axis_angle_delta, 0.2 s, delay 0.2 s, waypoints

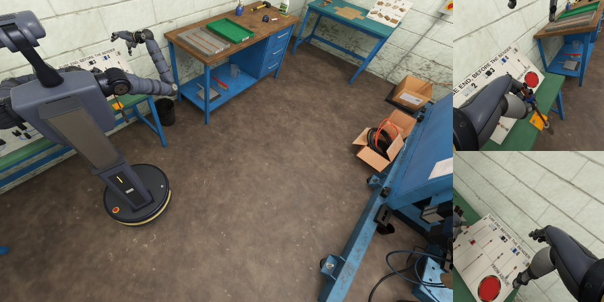R 469 -352 370, 43 37 -82, 63 53 57, 96, tips 15 -12 123, 21 106 124, 4 106 125, -13 107 122, -28 104 102. L 368 -180 221, -1 -32 -95, -89 43 -14, 0, tips 22 -41 124, 26 -61 127, 5 -45 120, -10 -42 58, -21 -41 52. Base. Camera -873 -185 1050, 42 -37 -83, -55 -83 8

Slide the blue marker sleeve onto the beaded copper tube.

right position: 0.0 -0.1 0.0; rotation: 0.79 0.61 -0.02 0.4; thumb: 0.0 0.0 0.0
left position: 0.0 -0.1 1.1; rotation: -0.91 0.01 -0.41 0.1; gripper: 1.2; thumb: -0.2 1.0 0.0; index: -0.1 -0.8 0.0; middle: 0.0 -1.2 0.2; ring: 0.0 -0.1 -0.1; little: 0.0 -0.1 -0.1
base: 0.0 0.0 0.0
